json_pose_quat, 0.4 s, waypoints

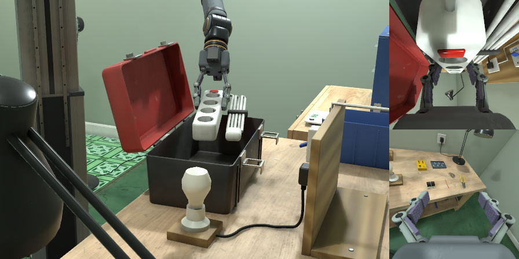R 608 -223 305, 89 23 -40, 35 -90 26, 106. L 425 333 202, 57 -32 -76, 51 86 3, 55. Camera 1635 -215 541, -88 37 -30, 38 93 2
{"right": {"position": [0.608, -0.223, 0.305], "rotation": [0.010, 0.806, 0.223, 0.548], "gripper": 0.106}, "left": {"position": [0.425, 0.333, 0.202], "rotation": [0.339, 0.253, 0.903, -0.080], "gripper": 0.055}}

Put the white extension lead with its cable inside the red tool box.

{"right": {"position": [0.607, -0.223, 0.305], "rotation": [0.010, 0.806, 0.222, 0.548]}, "left": {"position": [0.421, 0.315, 0.196], "rotation": [0.359, 0.359, 0.848, -0.150], "gripper": 0.046}}
